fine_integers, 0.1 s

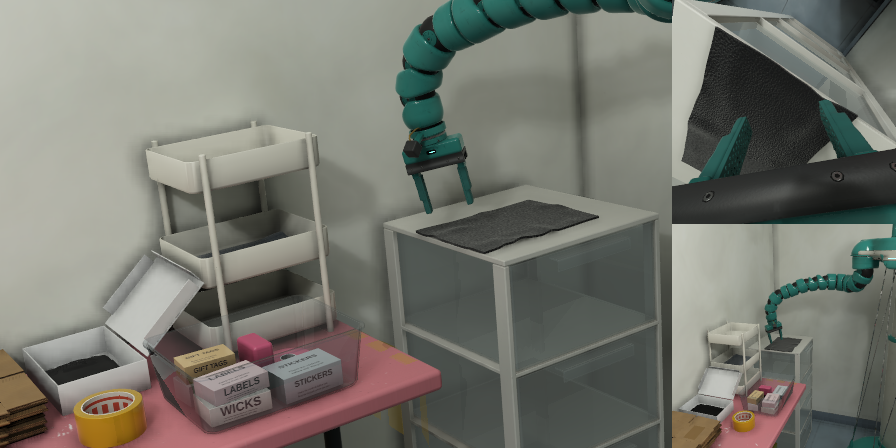R 517 -576 178, -19 -2 -98, 98 -1 -19, 70. Camera 213 1314 679, 26 -93 -26, -97 -24 -10
51713,-57597,17768,-21333,-21255,2331,6976

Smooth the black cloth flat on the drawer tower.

51282,-57455,18217,-19338,-22608,2852,6576
